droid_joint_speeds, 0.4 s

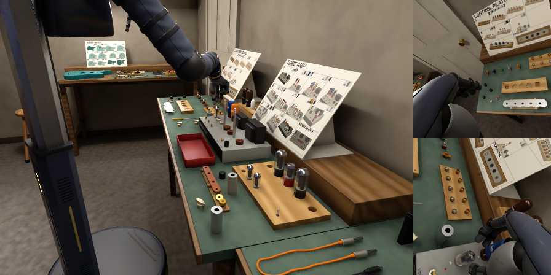R joints 29 23 -44 83 24 -55 20, 583 -119 140, 0 0 -100, 94 34 0, 32, tips 15 23 124, 24 70 125, 7 70 125, -10 40 66, -21 39 59. L joints 32 73 -17 129 63 -85 42, 459 330 454, 0 0 -100, -100 0 0, 96, tips 15 12 123, 21 -106 124, 4 -106 125, -13 -107 122, -28 -104 102. Torso joints 930. Base. Camera -291 -955 450, 64 66 -38, 72 -69 0

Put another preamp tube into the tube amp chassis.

[0.02, 0.03, 0.02, 0.10, 0.02, -0.09, 0.01, 0.67, 0.000, 0.000, 0.000, 0.000, 0.000, 0.000, 0.000, 0.000, 0.000, 0.000, 0.000, 0.000, 0.000, 0.000, 0.000, 0.00, 0.00, 0.00, 0.01, 0.00, 0.00, 0.00, 0.00, 0.000, 0.000, 0.000, 0.000, 0.000, 0.000, 0.000, 0.000, 0.000, 0.000, 0.000, 0.000, 0.000, 0.000, 0.000, 0.000, 0.000, 0.000, 0.000]
